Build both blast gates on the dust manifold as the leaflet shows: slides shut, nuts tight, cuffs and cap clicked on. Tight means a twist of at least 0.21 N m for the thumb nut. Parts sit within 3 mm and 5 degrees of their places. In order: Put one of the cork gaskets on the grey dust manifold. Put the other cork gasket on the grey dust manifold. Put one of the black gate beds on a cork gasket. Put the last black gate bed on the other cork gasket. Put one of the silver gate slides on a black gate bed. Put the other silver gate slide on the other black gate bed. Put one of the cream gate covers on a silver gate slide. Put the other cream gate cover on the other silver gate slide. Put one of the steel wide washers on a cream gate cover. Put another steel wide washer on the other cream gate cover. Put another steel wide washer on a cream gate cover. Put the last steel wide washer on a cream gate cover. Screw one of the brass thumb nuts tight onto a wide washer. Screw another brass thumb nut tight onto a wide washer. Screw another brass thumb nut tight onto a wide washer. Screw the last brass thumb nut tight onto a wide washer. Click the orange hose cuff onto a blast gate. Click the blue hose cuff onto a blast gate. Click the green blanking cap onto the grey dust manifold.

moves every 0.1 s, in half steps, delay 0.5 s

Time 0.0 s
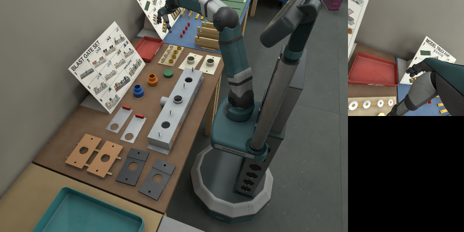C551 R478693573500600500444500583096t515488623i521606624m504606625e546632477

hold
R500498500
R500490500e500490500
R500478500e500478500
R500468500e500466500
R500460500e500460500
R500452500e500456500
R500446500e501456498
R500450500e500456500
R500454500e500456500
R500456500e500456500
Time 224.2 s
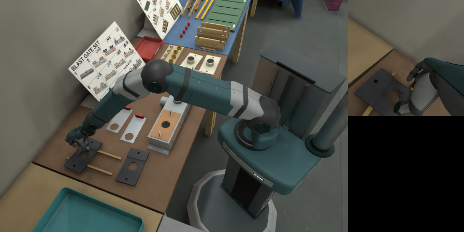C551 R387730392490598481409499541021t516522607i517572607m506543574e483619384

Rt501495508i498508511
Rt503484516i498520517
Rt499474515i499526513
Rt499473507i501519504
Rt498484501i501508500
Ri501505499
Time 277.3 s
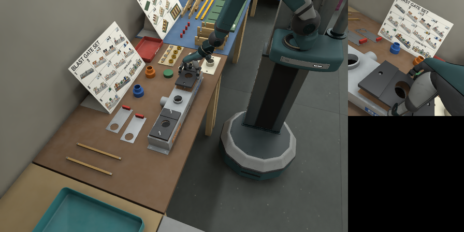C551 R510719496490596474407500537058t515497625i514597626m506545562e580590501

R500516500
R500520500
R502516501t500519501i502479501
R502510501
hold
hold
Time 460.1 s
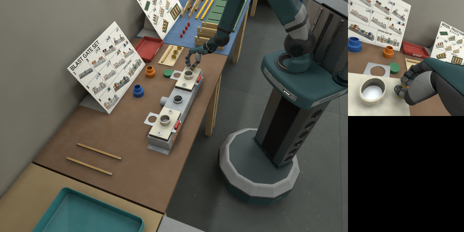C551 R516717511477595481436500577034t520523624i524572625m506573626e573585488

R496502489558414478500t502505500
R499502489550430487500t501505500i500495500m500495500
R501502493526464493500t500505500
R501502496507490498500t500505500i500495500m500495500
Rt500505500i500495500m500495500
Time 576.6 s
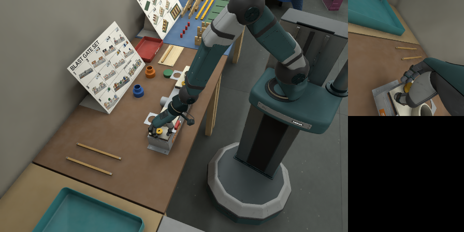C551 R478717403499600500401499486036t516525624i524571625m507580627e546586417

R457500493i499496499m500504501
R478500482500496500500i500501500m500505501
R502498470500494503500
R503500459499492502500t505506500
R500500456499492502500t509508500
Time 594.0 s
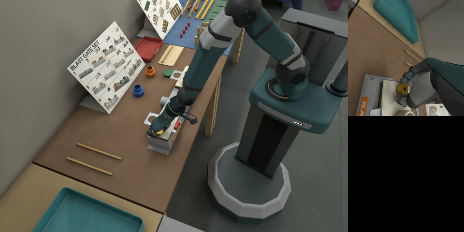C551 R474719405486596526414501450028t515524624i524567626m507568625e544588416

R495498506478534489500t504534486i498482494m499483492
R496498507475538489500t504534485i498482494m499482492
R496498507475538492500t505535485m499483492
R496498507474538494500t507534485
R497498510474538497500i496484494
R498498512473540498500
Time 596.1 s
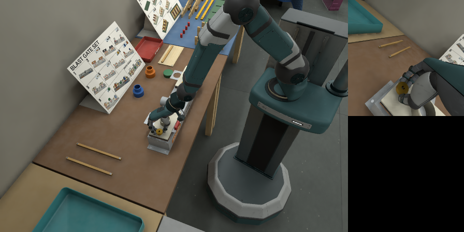C551 R474718406497598481401500516022t508528623i525566625m505565624e544589419

R499500489543440502500
R502500488549430507500m501500500
R505502491547432513500
R506502492541440516500t501505500i500497500m500496500
R505502494528460510500t501506500i500496500m500495500
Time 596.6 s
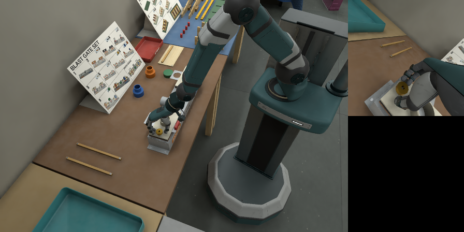C551 R474718406500600490400500503038t514520624i524573625m506573625e544588418

R503500497512484505500t501506500i500496500m500495500
Rt500505500i500496500m500495500
Rt500505500i500496500m500495500
Rt500500499i500496500m500498500
Rt500505499i500499500m500498499
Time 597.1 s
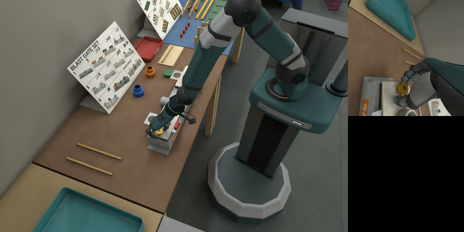C551 R475719406486596525413500451031t515524625i524570625m507571625e544588416

Rt502521494i499492498m499491496
Rt504535486i498485495m499484493
Rt505540481i497481493m499481491
hold
Ri497481493m499480491
Rt504539481i498481493
R496500502493512496500
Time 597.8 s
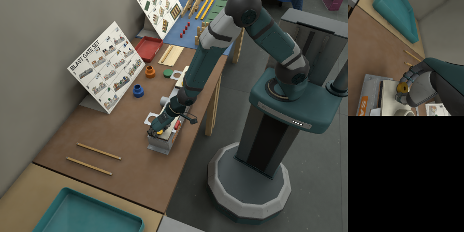C551 R475718406485596525413500450022t516529624i524566625m506566625e544588416

R495500503484524492500
R493500505478534489500
R493500505475536489500
R494500508475538492500
R494498508474540494500
R495498509473540495500
R497498510473540498500
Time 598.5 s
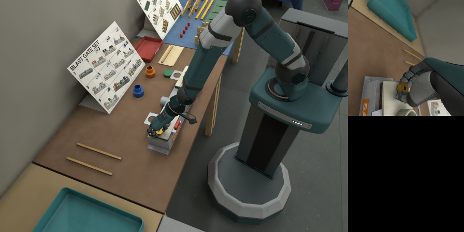C551 R475718406492598519408500460020t514530624i524565625m505565625e544588416

R497500510473540498500t513539481
R498500512473538501500
R499500510482526500500t517538482
R498500506492512501500
Rt516537482i495480493
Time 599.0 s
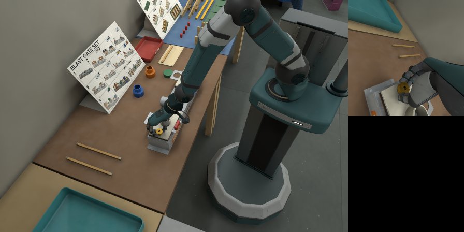C551 R474719405500600497400500493019t508530624i525563624m505565625e544588418

Ri495480492m500484492
R500500500500500500500
Rt517538481m500484493
hold
hold
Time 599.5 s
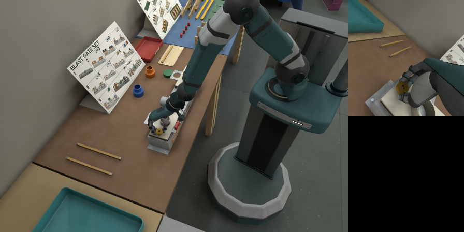C551 R474718406498598482401500515017t508531623i525565625m505563624e544588419

Rt517537483m500485493
R497500500498502499500t509518494i499490497m501492497
R497500500497504500500t500499500i500501500m501500500
Rt500498500i500503500m500502500
R498500499497504500500t501497500i499505500m499504500
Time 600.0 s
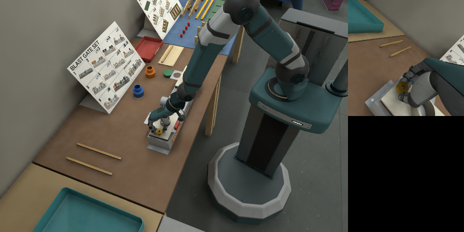C551 R475718406497598482401500514018t509531623i523566625m505563624e544588419

R500500500t503490500i500509500m500510500
R500500500503498500500t506490500i500505500m501511500
R498500496517478498500t506493501i500502500m502510501
R498500490533454498500t504499501i500499500m502506501
R499500489544438503500m501502501
R503500490548430508500t501502500m500497500
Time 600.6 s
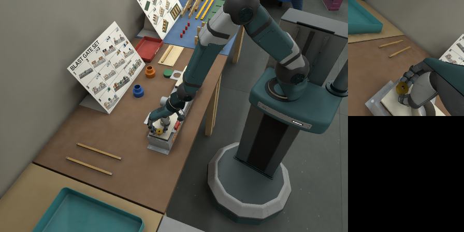C551 R474718406497598480401500517026t508527624i523570625m504566624e544589419

R505500491547432513500m500496500
R506502492540444515500t500506500i500496500m500495500
R504502495524466509500t500505500m500495500
Rt500504500i500496500m500495500
R498500499502498501500t500504500i500496500m500495500
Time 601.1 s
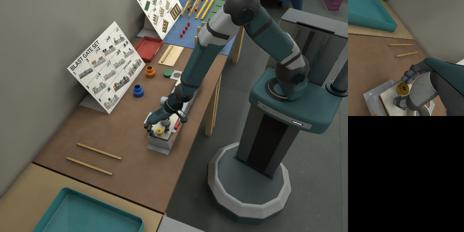C551 R474719406499600505402500481041t515519625i523573625m507577625e544588417

Rt500504500i500496500m500495500
Rt500499500i500496500m500495500
Rt500499500i500495500m500495500
Rt501509498i500497499m500497499
Rt502525492i499491497m499491496
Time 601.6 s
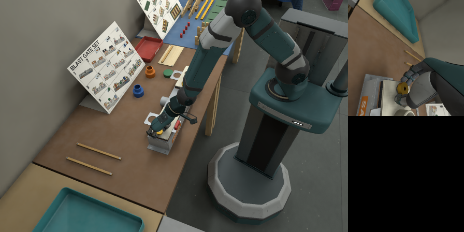C551 R474719405486596526413501450029t515525624i523569625m507570625e544588416

Rt504538484i498484494m499485492
Rt505540482i497481493m499482491
Ri497481493m499481491
R499500502498502499500t504539482
R497500503490514494500
R496500505482526490500
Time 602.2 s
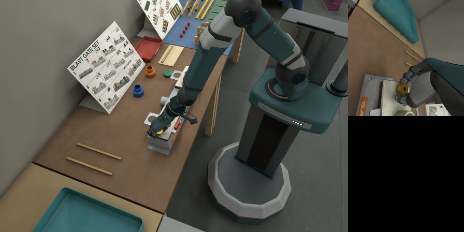C551 R474718405485596526414500450022t515528624i524565625m506565625e544588416

R495500506478534489500
R495500509476536491500
R495498509475538492500
R495498509474540494500
R497498510473540495500t510539482
R498498512473540498500
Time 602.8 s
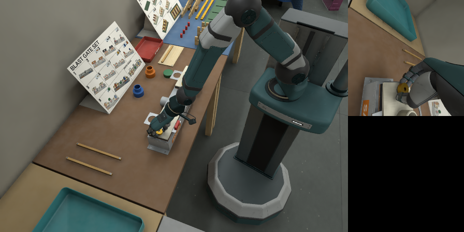C551 R474719405492598518408500461021t513528624i524563625m506565625e544588416

R499500510473538501500t514538482
R501500511476536501500
R501500511484524500500
Rt518538482m499480490
hold
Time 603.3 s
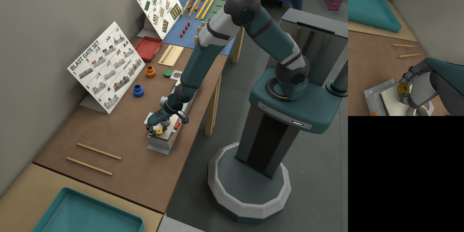C551 R474719405500600495400500495019t508529623i524562625m506565625e544588418

R499500507
R500500500500500500500t519538482i496482493
hold
Rt518538482i496480492m499483493
hold
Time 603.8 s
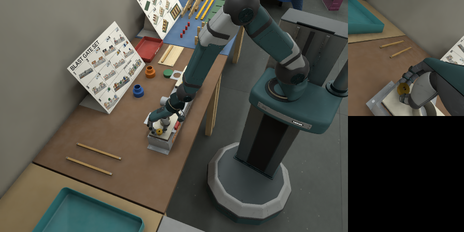C551 R474718406497598482401500514019t506530623i525562625m507565625e544589419

R500500497t516533486i497483493m500485494
R500500500t508515497i499492498m500494498
R499500502498504499500t500499500i500501500m500501500
R499500502497504500500t500498500i500503500m500503500
Rt501496500i500505500m500504500
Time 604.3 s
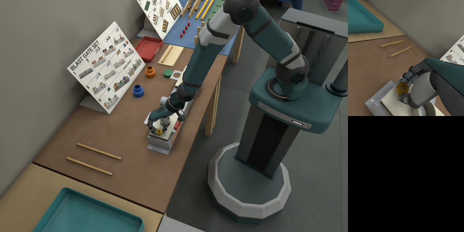C551 R474718406497598482401500514019t509530623i524564625m506563624e544589419

R500500503499502502500t504489500i500511500m500512500
Rt507489500i500508500m500512500
R501484506t505493501m501509501
R499464510501502498500t503498501i500501500
R495452540501506498500t501501500i500501500m500499500
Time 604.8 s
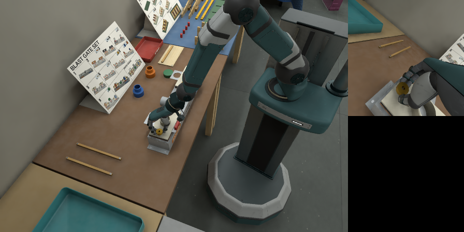C551 R474718406497598481401500516024t508527623i524566625m506566624e544589419

R488450576503512500500t501500500i500502500
R481464607506516499500t501500500m500499500
R477484627507518498500t501499500i500502500m500501500
R477496637507520498500
R476500641507520498500t500498500
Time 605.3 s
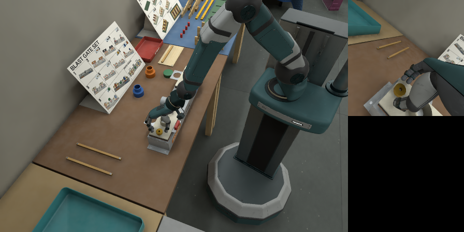C551 R474714408497598481402500518045t514516624i524575625m507578625e548585421

R477500643507518498500i500501500m500501500
R477500643507518498500t500498500i500502500m500502500
R477500643507516498500
R479500644507516498500t500498500i500502500
R479502644507514498500t500499500
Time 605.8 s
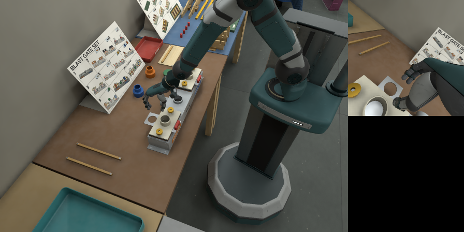C551 R469707438495599486406500534046t515516624i524578625m506578625e550584433

R479502644508512496500t500498500i500502500m500502500
R477500643508512496500i500501500
R479500641507510498500t500498500i500502500
R480508640507510498500i500501500
R480518637505508497500i500501500m500501500
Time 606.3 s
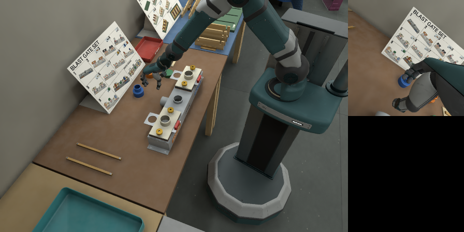C551 R463707474496600492412500548051t515514624i524580625m506580625e546590447

R482542615505506497500
R486568585504504498500
R494572547
R499560520
R501534506
